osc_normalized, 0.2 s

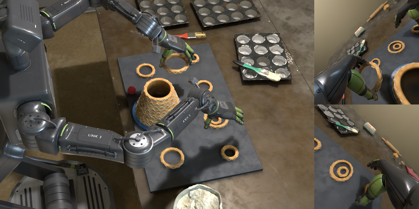R 678 -167 905, 2 0 -100, 99 10 2, 96, tips 15 -13 122, 21 107 123, 4 110 123, -12 111 119, -28 106 101. L 576 102 970, 3 0 -100, -99 10 -3, 96, tips 15 12 123, 21 -102 125, 4 -103 125, -12 -97 121, -28 -97 106. Base. Camera 202 -1134 2288, 15 62 -77, 97 -23 0

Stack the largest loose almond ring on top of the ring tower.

[0.056, -0.059, -0.145, 0.000, 0.000, 0.000, -1.00, 0.000, 0.000, 0.000, 0.000, 0.000, 0.000, 0.000, 0.000, 0.000, 0.000, 0.000, 0.000, 0.000, 0.000, 0.000, -0.131, -0.144, 0.074, 0.000, 0.000, 0.000, -0.75, 0.000, 0.000, 0.000, 0.000, 0.000, 0.000, 0.000, 0.000, 0.000, 0.000, 0.000, 0.000, 0.000, 0.000, 0.000, 0.000, 0.000, 0.000]
